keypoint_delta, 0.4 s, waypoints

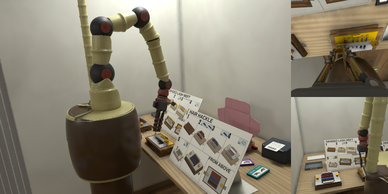R 19 556 1368, -27 96 -10, 32 -1 -95, 23. Base. Camera 662, -2 25 97, 100 9 0

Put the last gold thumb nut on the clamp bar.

R500506500507500478493500522 B500499500
